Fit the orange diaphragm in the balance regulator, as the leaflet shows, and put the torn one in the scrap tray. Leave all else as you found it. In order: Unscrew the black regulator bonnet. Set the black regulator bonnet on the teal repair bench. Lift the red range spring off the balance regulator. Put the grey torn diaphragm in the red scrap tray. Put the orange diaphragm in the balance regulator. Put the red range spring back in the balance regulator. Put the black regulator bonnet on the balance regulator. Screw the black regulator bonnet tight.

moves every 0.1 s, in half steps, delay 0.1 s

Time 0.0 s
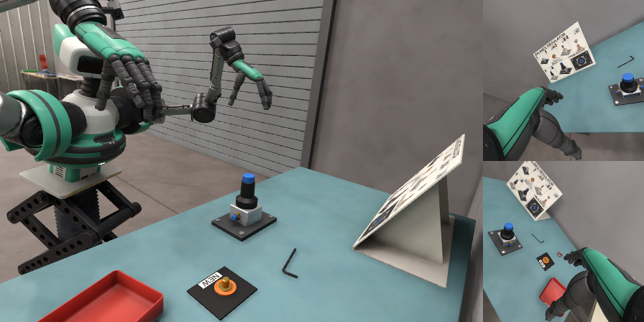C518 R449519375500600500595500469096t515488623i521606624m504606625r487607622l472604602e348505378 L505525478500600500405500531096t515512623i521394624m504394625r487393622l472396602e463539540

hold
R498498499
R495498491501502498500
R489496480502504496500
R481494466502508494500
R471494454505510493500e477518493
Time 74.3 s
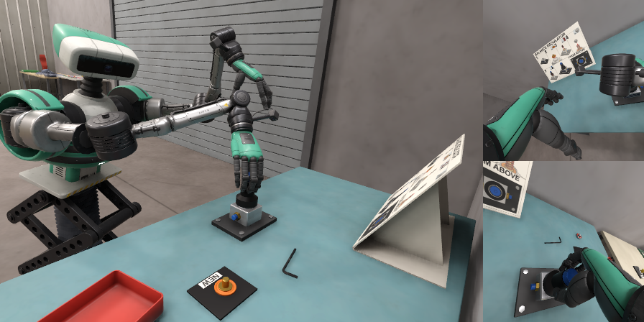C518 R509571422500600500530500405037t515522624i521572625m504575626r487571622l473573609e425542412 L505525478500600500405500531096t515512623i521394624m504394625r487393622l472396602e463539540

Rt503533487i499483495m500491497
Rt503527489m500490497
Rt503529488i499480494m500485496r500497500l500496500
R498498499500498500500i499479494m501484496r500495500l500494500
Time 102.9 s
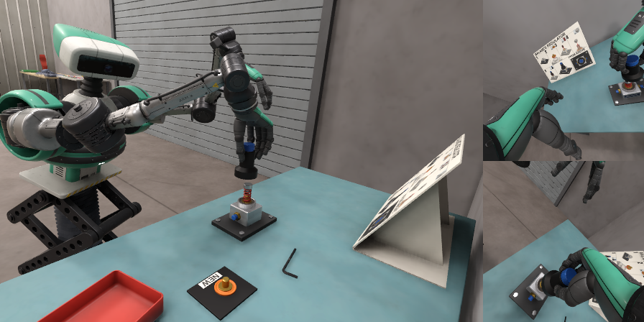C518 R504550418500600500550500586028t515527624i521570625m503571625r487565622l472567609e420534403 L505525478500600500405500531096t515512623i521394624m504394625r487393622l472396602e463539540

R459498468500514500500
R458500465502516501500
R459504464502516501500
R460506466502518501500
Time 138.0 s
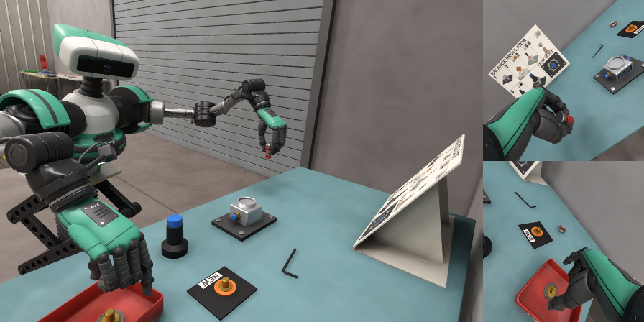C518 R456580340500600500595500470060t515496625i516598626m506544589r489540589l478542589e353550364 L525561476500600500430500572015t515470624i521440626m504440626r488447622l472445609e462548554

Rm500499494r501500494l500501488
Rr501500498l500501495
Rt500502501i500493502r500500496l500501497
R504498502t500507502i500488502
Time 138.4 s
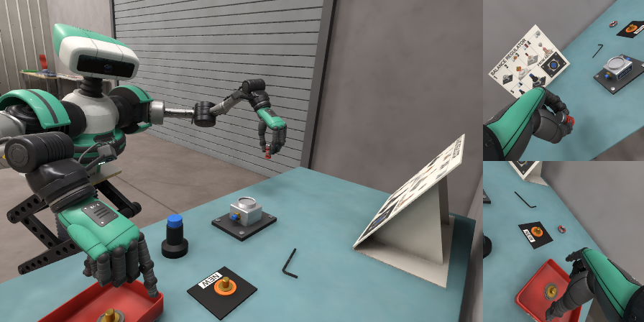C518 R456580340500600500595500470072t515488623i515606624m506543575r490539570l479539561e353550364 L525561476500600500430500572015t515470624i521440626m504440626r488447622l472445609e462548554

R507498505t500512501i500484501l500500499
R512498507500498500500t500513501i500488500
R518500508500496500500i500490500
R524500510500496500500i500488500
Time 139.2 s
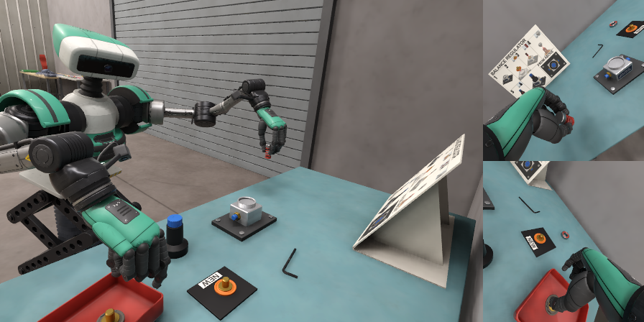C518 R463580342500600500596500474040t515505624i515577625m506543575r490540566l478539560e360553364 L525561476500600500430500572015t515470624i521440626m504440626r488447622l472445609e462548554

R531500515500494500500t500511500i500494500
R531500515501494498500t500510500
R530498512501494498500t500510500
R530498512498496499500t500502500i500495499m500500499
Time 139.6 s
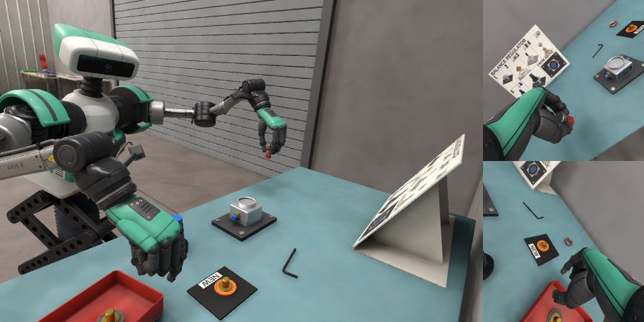C518 R471580346500600500598500479021t515520624i515568626m506543575r490540566l478539560e367554365 L525561476500600500430500572015t515470624i521440626m504440626r488447622l472445609e462548554

R531500515498496499500t500501500i500499500
R529500514500494500500t500501500
R529500514500494500500t500505499i500497499r500501499l500500499
R529500514500494500500t500502500i499501500m500501501r500501500l501500500
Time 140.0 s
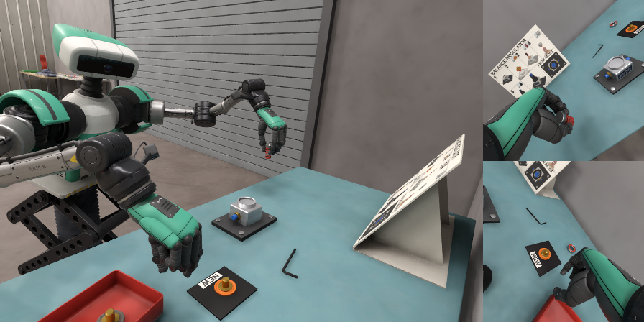C518 R477580349500600500598500483016t515523625i515566626m506543574r490540566l478539560e374555367 L525561476500600500430500572015t515470624i521440626m504440626r488447622l472445609e462548554

R531500515500494500500t500502500
R531498515500494500500i500502500
R529498514498494499500
R528500511499494497500
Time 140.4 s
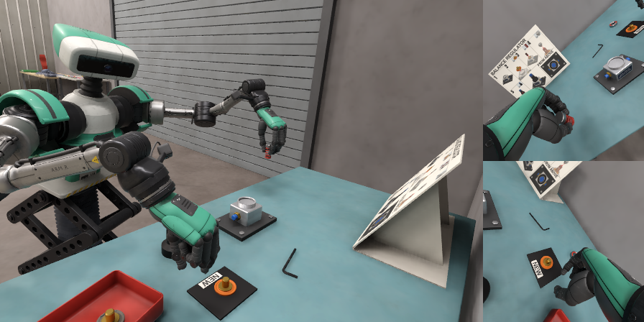C518 R484580352499600500599501487014t515527624i515566625m506544575r490541566l479539560e381556369 L525561476500600500430500572015t515470624i521440626m504440626r488447622l472445609e462548554

R530502512501496498500
R529504514500496500500
R527508513500496500500
R523514512500496500500
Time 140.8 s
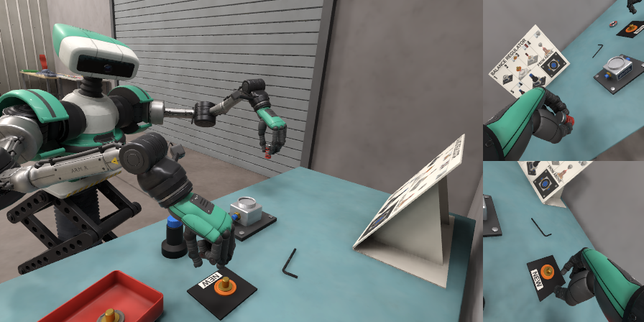C518 R490581354500600500600500490013t515527624i515566625m506544575r490541566l479539560e387556372 L525561476500600500430500572015t515470624i521440626m504440626r488447622l472445609e462548554

R523518514500496500500e516498509
R520518510498496499500
R516514509
R510510506500498500500
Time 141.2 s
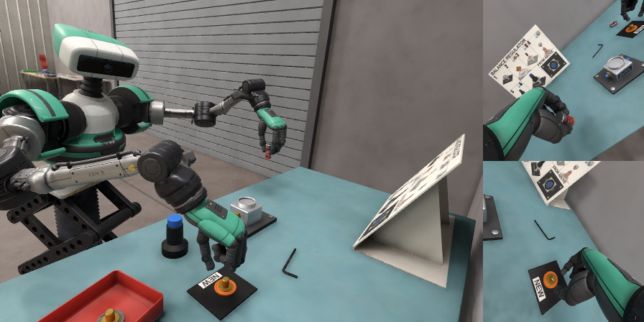C518 R496585357500600500600500494013t515527624i515566625m506544575r490541566l479539560e392556374 L525561476500600500430500572015t515470624i521440626m504440626r488447622l472445609e462548554

R509506504
R506502502
hold
hold
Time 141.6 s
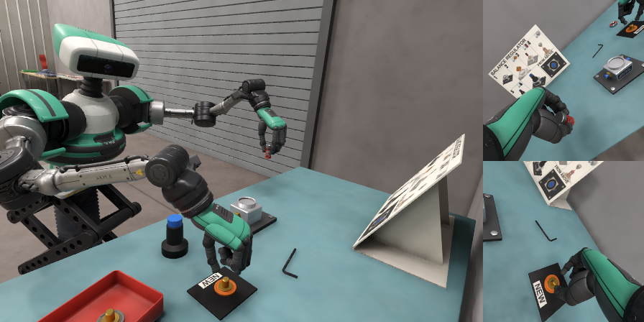C518 R498586358499600500600501495013t515527624i515566625m506544575r490541566l479539560e394556375 L525561476500600500430500572015t515470624i521440626m504440626r488447622l472445609e462548554

hold
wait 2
R500502500
hold
R498504499
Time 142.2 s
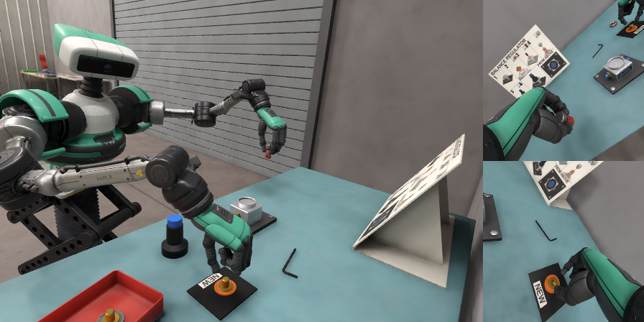C518 R498587358500600500600500495013t515527624i515566625m506544575r490541566l479539560e393556375 L525561476500600500430500572015t515470624i521440626m504440626r488447622l472445609e462548554

R497506501
R499508502
R500510500
R500512500
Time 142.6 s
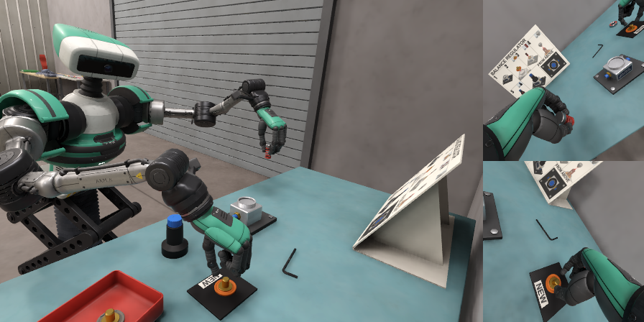C518 R498588358500600500600500495013t515527624i515566625m506544575r490541566l479539560e393557375 L525561476500600500430500572015t515470624i521440626m504440626r488447622l472445609e462548554

R500510500
R499510502
R499510502
R498510499
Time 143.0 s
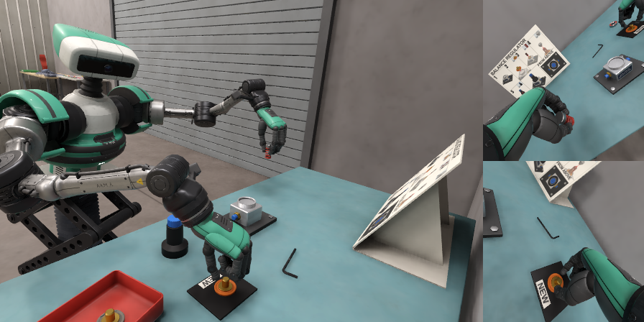C518 R498591359499600500600501495013t515527624i515566625m506544575r490541566l479539560e393558375 L525561476500600500430500572015t515470624i521440626m504440626r488447622l472445609e462548554

R499508497
R500508500
R499506502
R499504502
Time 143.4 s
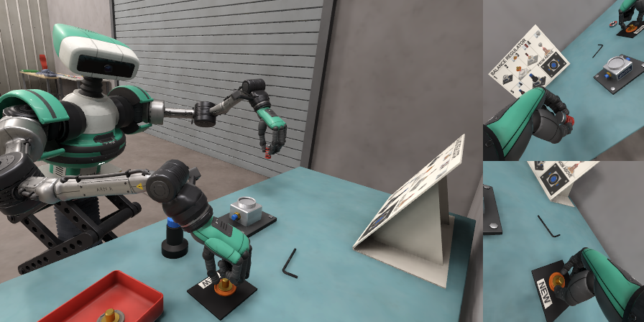C518 R498593358500600500600500495013t515527624i515566625m506544575r490541566l479539560e393559375 L525561476500600500430500572015t515470624i521440626m504440626r488447622l472445609e462548554

R498502499
hold
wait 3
Rt500503500
Rt500505500i500497500
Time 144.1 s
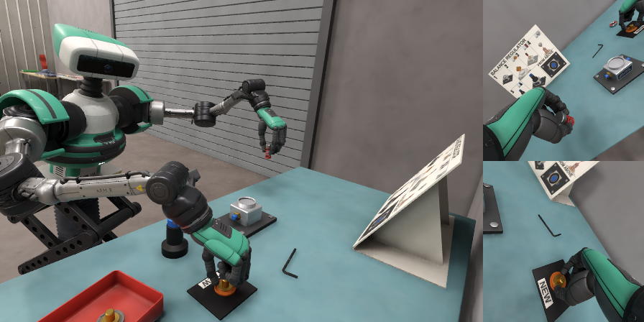C518 R498594358500600500600500495013t515527624i515566625m506544575r490541566l479539560e393559375 L525561476500600500430500572015t515470624i521440626m504440626r488447622l472445609e462548554

Rt500505500
Rt500505500i500497500
Rt500504500i500497500
Rt500505500i500497500
Rt500499500i500496501
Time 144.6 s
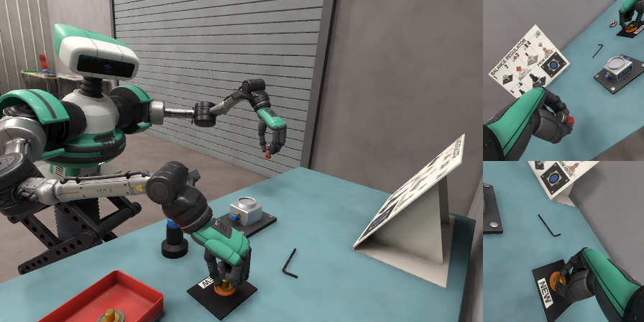C518 R497594358500600500600500495006t515532625i516563625m506544575r490541566l479539560e393559375 L525561476500600500430500572015t515470624i521440626m504440626r488447622l472445609e462548554

Ri500496501
Ri500497500
Rt501506499i501496498m500500499r500500499l500500499
Rt501510498i501493497m500500497r500500497l500500497
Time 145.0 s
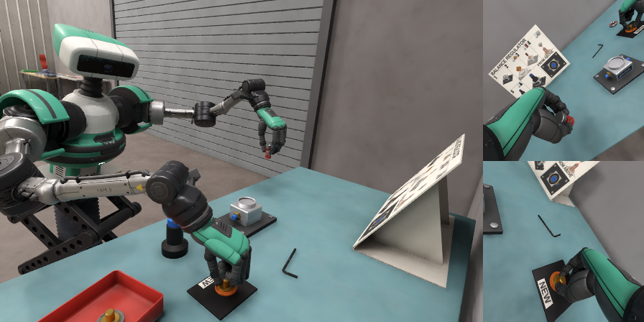C518 R498593358500600500600500495005t515532625i515560626m506544575r490541566l479539560e393559375 L525561476500600500430500572015t515470624i521440626m504440626r488447622l472445609e462548554

hold
Rm500500497r500500497l501500497
Rm500500497r500500497l501500498
Rm500500497l501501498
Rm500500497r500500497l500500498
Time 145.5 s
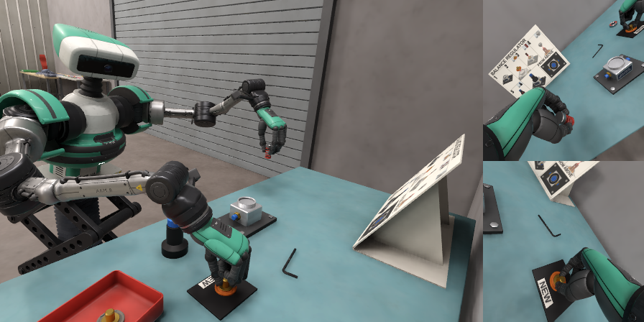C518 R497593358500600500600500495002t515535625i516559625m506544570r490540561l479540555e393559375 L525561476500600500430500572015t515470624i521440626m504440626r488447622l472445609e462548554

hold
Rt500508498m500500497r500501497l500501498
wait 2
R500496500m500500498r500501499l500501499
R500492500
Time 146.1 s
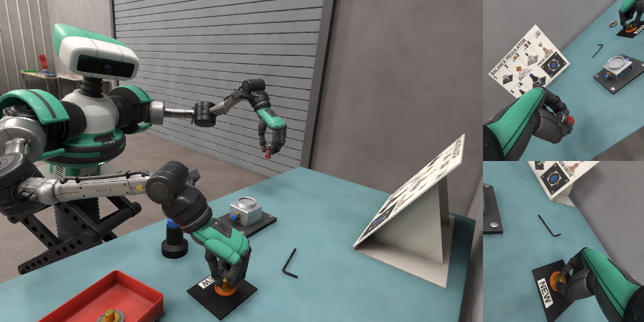C518 R497593358500600500600500495002t515535625i516559625m507544566r490541558l479541553e392559375 L525561476500600500430500572015t515470624i521440626m504440626r488447622l472445609e462548554

R500490500
R500488500
R500484500
R500480500
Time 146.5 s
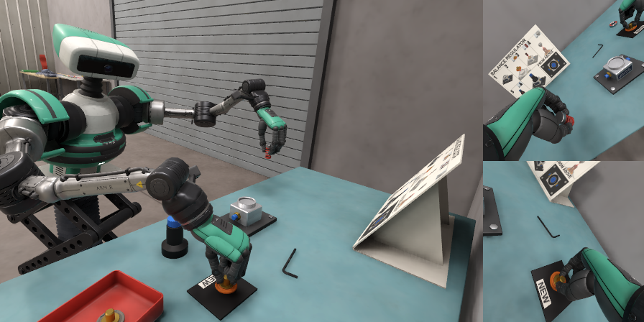C518 R498592358499600500600501495002t515535625i516559625m507545565r490542558l478542552e393559375 L525561476500600500430500572015t515470624i521440626m504440626r488447622l472445609e462548554

R500474500
R499466502
R500460506
R501458513
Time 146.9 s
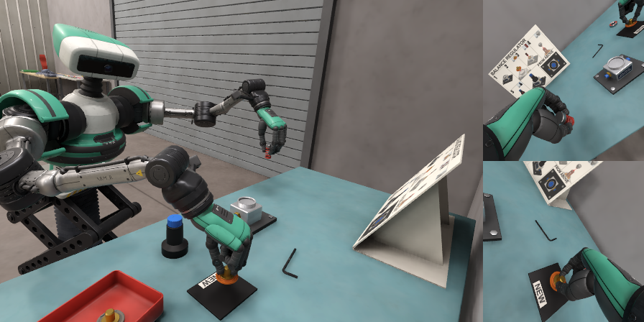C518 R498586358500600500600500495002t515535625i516559625m507545565r490542558l478542552e394557375 L525561476500600500430500572015t515470624i521440626m504440626r488447622l472445609e462548554

R503462523
R505470535
R506478544
R508482549
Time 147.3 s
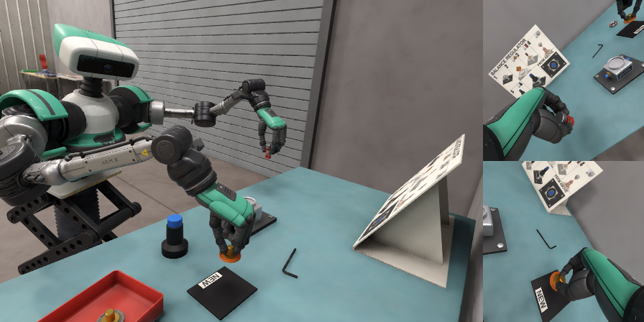C518 R499578364500600500600500495002t515535625i516559625m507545565r490542558l478542552e395554376 L525561476500600500430500572015t515470624i521440626m504440626r488447622l472445609e462548554

R507482551
R507484552e506490502
R507484552
R507482551
